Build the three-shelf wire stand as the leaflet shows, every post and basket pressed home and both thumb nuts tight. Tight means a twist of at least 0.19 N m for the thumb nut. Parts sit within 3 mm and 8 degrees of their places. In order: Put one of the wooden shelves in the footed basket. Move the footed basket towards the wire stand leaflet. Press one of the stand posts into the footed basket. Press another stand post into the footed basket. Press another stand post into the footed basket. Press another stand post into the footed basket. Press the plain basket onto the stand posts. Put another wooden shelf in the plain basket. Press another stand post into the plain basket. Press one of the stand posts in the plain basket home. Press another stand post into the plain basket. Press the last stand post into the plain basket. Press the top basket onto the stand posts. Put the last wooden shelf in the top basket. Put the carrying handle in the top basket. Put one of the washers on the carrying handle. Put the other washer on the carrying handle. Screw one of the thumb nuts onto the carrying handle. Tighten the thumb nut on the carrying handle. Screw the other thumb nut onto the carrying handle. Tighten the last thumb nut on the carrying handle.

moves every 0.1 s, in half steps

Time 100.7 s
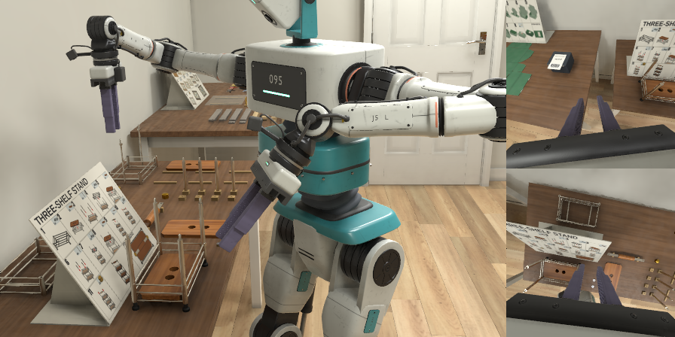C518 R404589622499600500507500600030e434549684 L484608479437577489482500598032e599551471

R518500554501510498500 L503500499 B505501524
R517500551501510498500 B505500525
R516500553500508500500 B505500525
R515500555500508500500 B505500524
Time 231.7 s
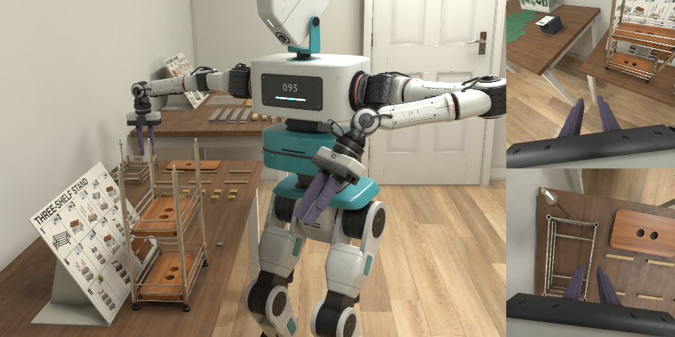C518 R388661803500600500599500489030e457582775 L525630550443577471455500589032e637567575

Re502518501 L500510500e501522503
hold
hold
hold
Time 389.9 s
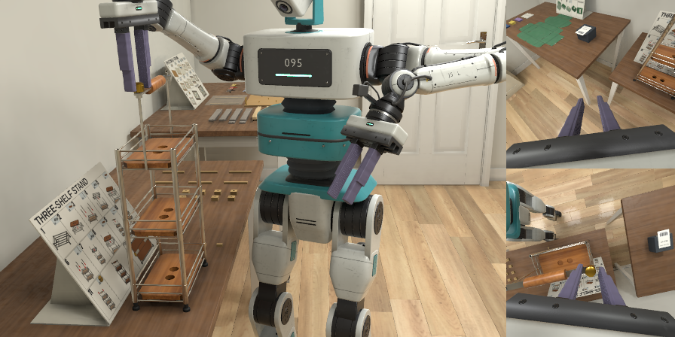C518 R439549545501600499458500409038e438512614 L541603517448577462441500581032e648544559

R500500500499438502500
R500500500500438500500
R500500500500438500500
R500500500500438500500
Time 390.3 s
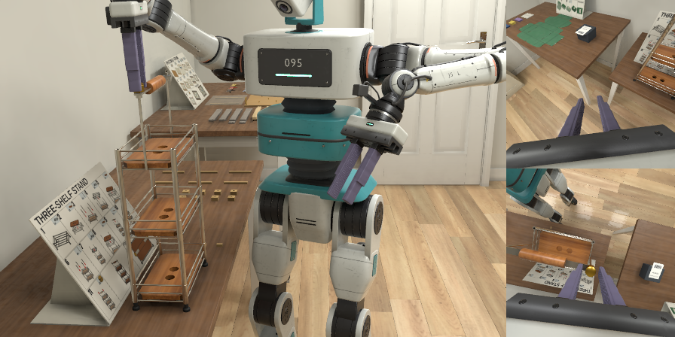C518 R439549545501600499503499400038e438512614 L541603517448577462441500581032e648544559

R500500500500438500500
R500500500500440500500
R500500500500440500500
R498502499500438500500
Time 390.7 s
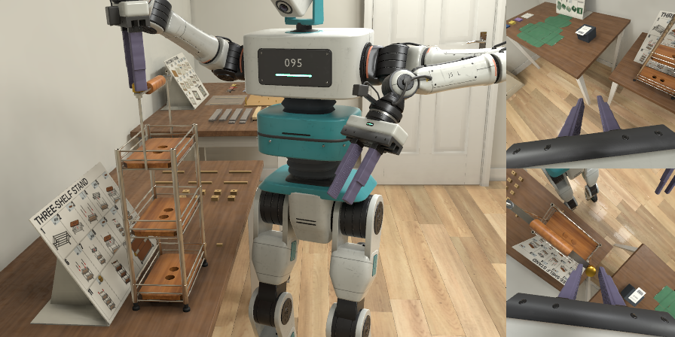C518 R439549545502600500548499412038e438513613 L541603517448577462441500581032e648544559

R500502500500438500500
R500500500500438500500
R500498500500438500500
R500500500500440500500
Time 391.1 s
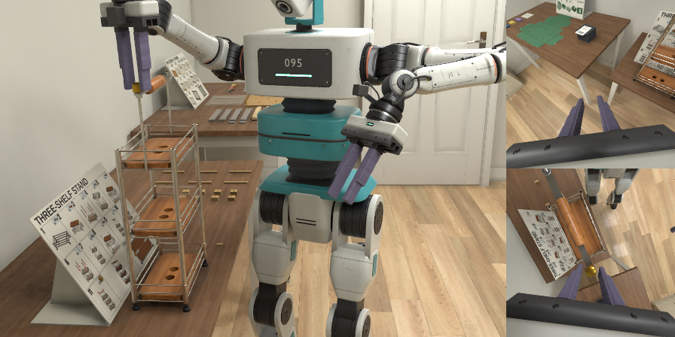C518 R439549545502600501582499443038e438514612 L541603517448577462441500581032e648544559

R500500500500440500500
R500500500498438499500
R502500501498438499500
R500500500500440500500
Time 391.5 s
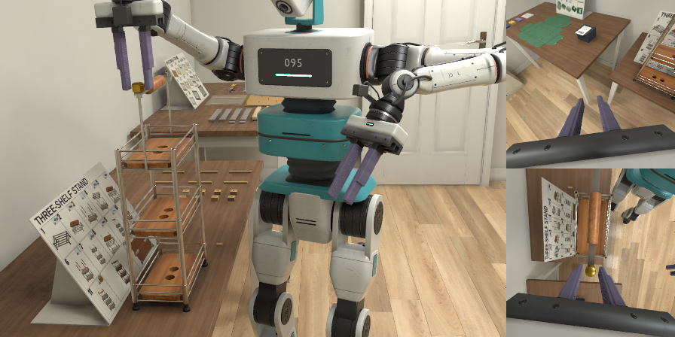C518 R439549545502600501599498486038e438515612 L541603517448577463441500581032e648544559

R500500500500440500500
R501500498500438500500
R500500500499448502500
R500500500499472502500
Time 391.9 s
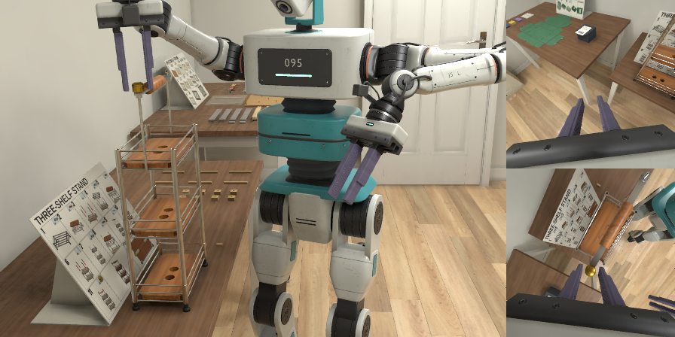C518 R440549545501600501596499529038e438515612 L541603517448577462441500581032e648544559

R500500500500492500500
R500500500
hold
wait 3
R498500499500500500497
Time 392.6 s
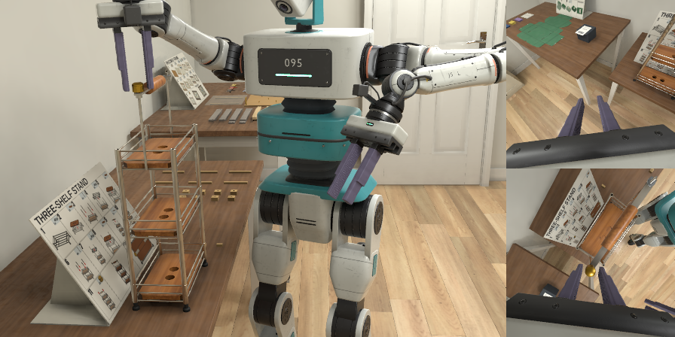C518 R440549545501600501595499533038e438515612 L541603517448577462441500581032e648544559

hold
R500500500
hold
R500500500500500500497
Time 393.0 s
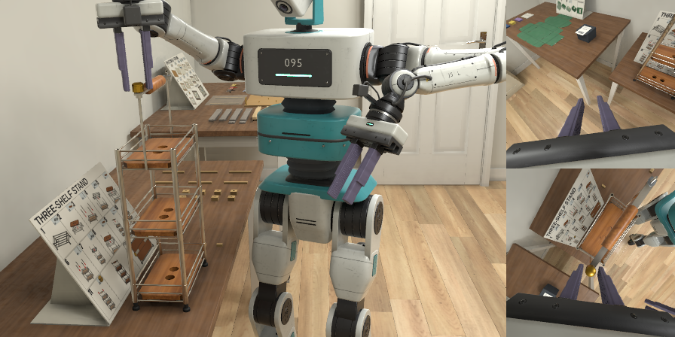C518 R439549545501600501595499533035e438515612 L541603517448577462441500581032e648544559

hold
R500500500500500500497
hold
R500500500500500500497
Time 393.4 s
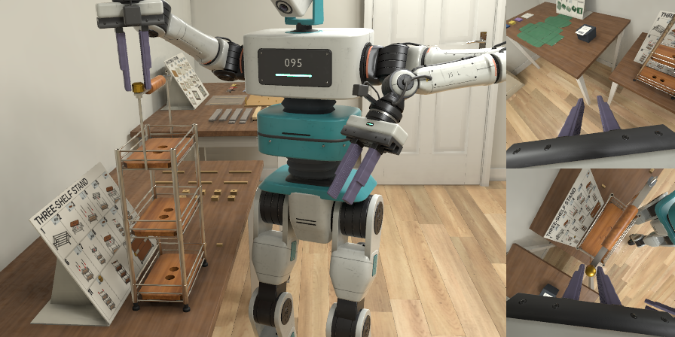C518 R439549545501600501595499533029e438515612 L541603517448577462441500581032e648544559

hold
R500500500500500500497
hold
R500500500500500500497
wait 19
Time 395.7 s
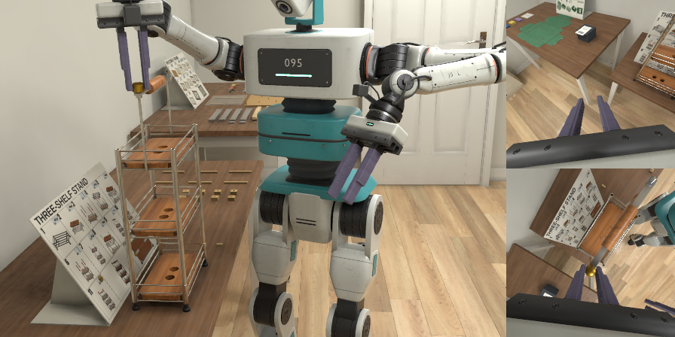C518 R439549545501600501594499533024e438515612 L541603517448577462441500581032e648544559

R500500500500512500500
R500500500500544500500
R500500500500570500500
R500500500500578500500
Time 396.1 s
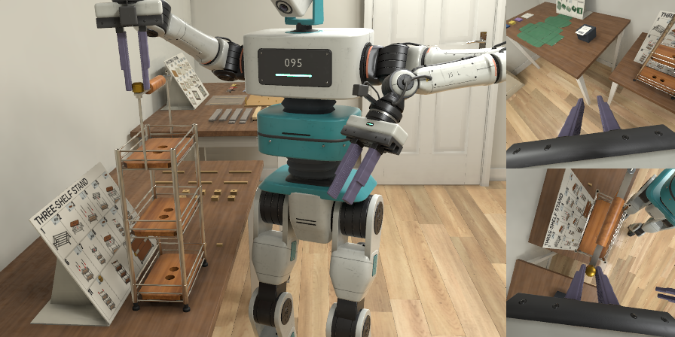C518 R439549545501600501600499504024e438515612 L541603517448577462441500581032e648544559

R500500500500578500500
R500500500500580500500
R500500500500580500500
R500500500500578500500
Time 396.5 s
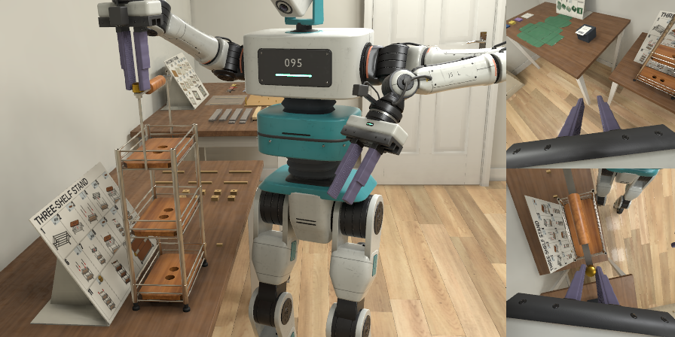C518 R439549545501600500585499447024e438514613 L541603517448577462441500581032e648544559

R499500502500578500500
R499500502501580498500
R500500500501580498500
R500500500500580500500
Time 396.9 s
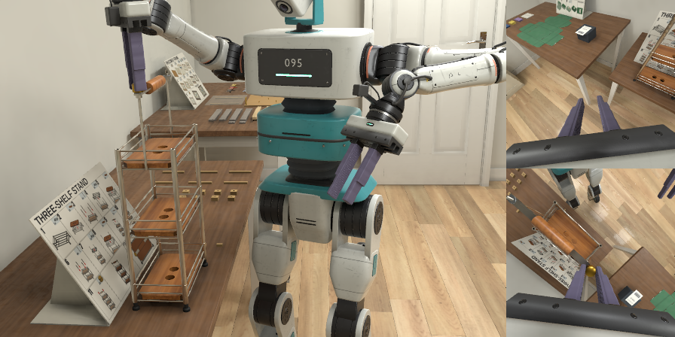C518 R439549545502600500541499409024e438514613 L541603517448577463441500581032e648544559

R500500500500580500500
R500500500500580500500
R500500500500580500500
R499500502500578500500
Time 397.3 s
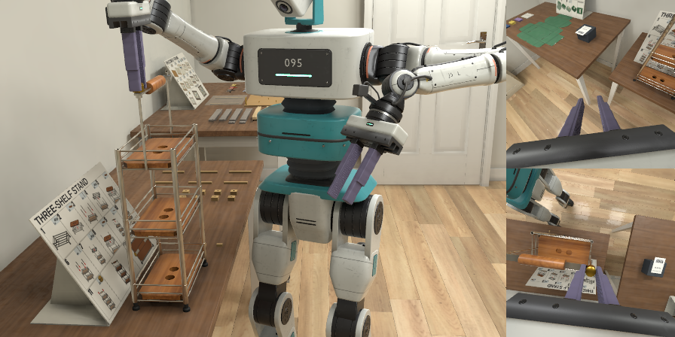C518 R439549545501600499482499402024e437513614 L541603517448577463441500581032e648544559

R499500502500578500500
R500500500500580500500
R500500500501580498500
R500500500501580498500
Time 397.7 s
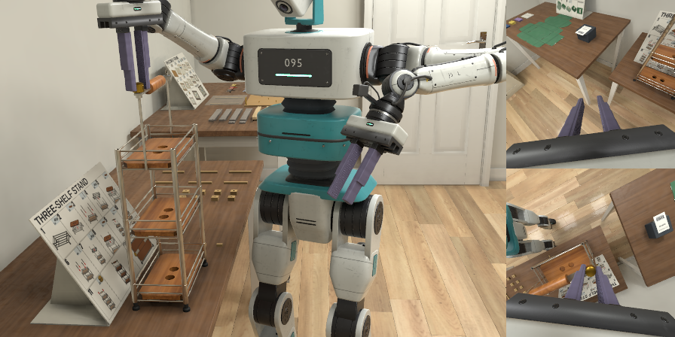C518 R439549545501600498430499429024e438512614 L541603517448577462441500581032e648544559

R500500500500580500500
R500500500500566500500
R499500502500536500500
hold
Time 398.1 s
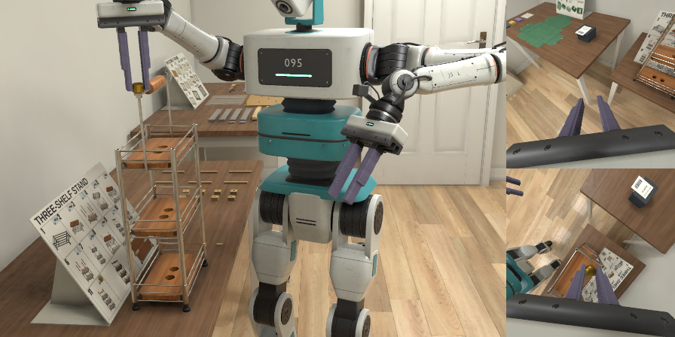C518 R439549545500600498406499467024e438512615 L541603517448577463441500581032e648544559

hold
R500500500500500500514
hold
hold
hold
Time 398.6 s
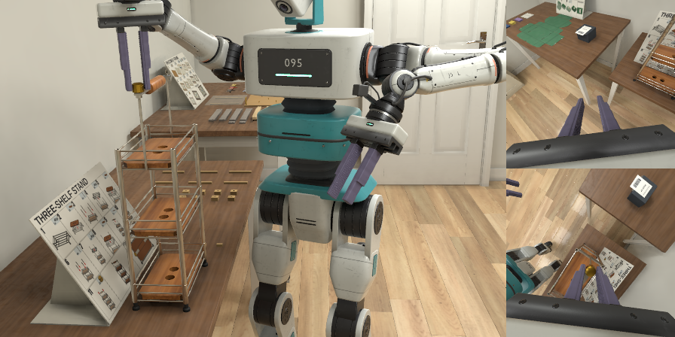C518 R439549545500600498405499468037e438512615 L541603517448577463441500581032e648544559

hold
hold
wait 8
R500500500500490500500
R500500500500466500500
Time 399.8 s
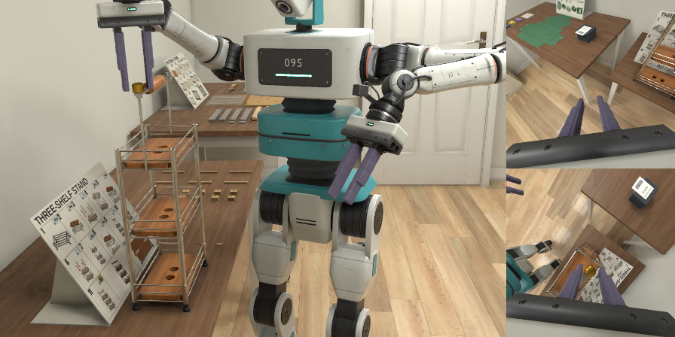C518 R439549545500600498408499462038e438512615 L541603517448577462441500581032e648544559

R500500500500448500500
R500500500500440500500
R500500500500438500500
R500500500500438500500
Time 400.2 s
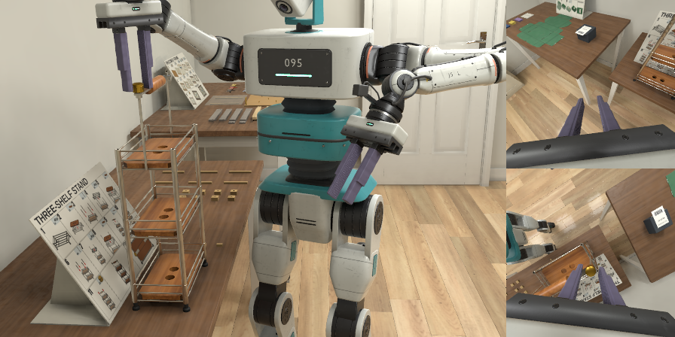C518 R439549545501600498434499425038e437513614 L541603517448577462441500581032e648544559

R501500498500438500500
R501500498500438500500
R500500500499438502500
R500500500499440502500
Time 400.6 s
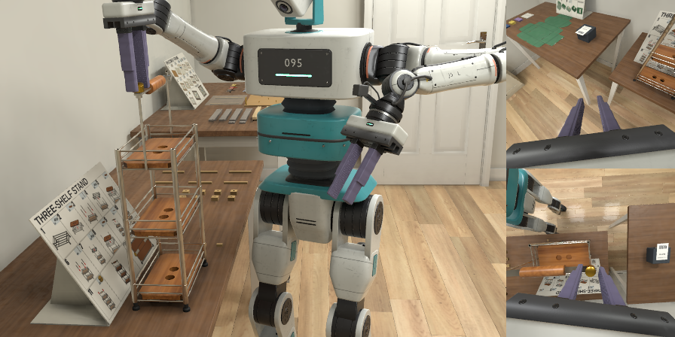C518 R439549545501600498475499403038e437513614 L541603517448577463441500581032e648544559

R502500501500440500500
R502500501500438500500
R500500500500438500500
R498500499500438500500
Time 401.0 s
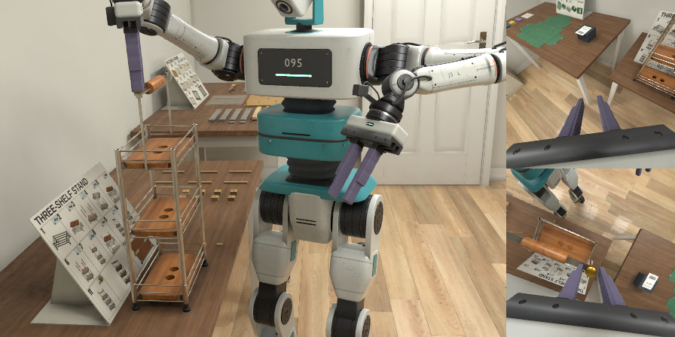C518 R439549545502600499521499402038e437514613 L541603517448577462441500581032e648544559

R500500500500438500500
R500500500500440500500
R500500500500440500500
R500500500500438500500
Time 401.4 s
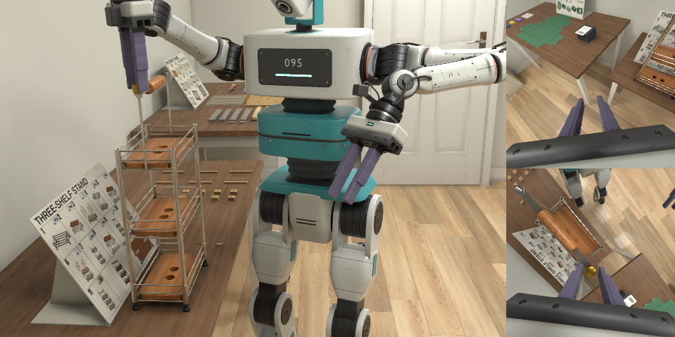C518 R439549545502600500562499422038e438515612 L541603517448577462441500581032e648544559

R501500498500438500500
R501500498500438500500
R500500500498438499500
R499500502498440499500
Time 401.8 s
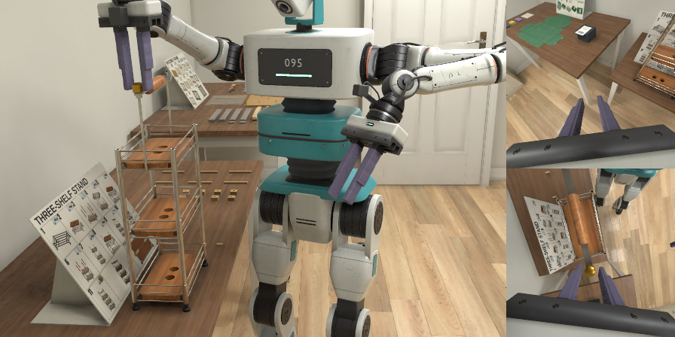C518 R440549545502600501591498458038e438515612 L541603517448577463441500581032e648544559

R497500501500440500500
R500500500499438502500
R500500500499438502500
R499500502500440500500
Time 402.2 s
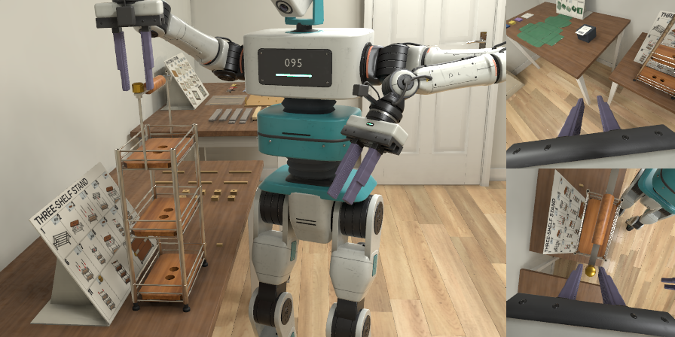C518 R439549545501600501600499503038e438515612 L541603517448577462441500581032e648544559

R500500500500440500500
R500500500500448500500
R500500500500472500500
R500500500500492500500
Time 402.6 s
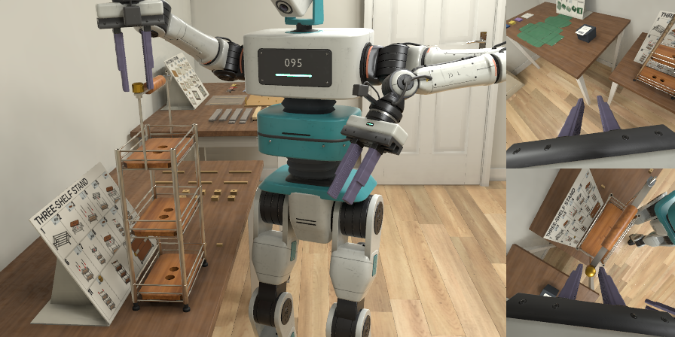C518 R439549545501600501595499532038e438515612 L541603517448577462441500581032e648544559

hold
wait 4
R498500499500500500497
hold
R500500500
